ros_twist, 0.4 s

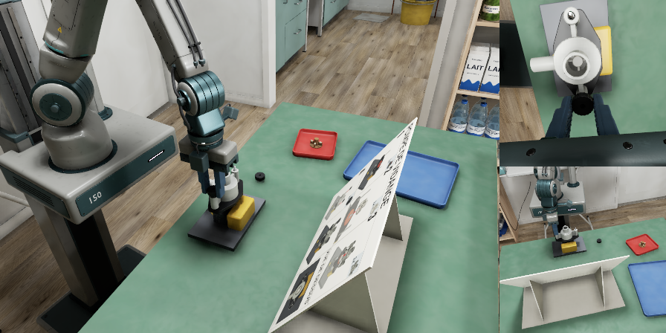R 432 54 135, 0 0 -100, 99 12 0, 26. Camera 891 -442 674, -48 66 -59, 83 56 -4

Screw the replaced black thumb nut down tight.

twist: {linear: {x: -0.003, y: 0.000, z: 0.000}, angular: {x: 0.00, y: 0.00, z: -1.92}}
gripper: {position: 0.000}
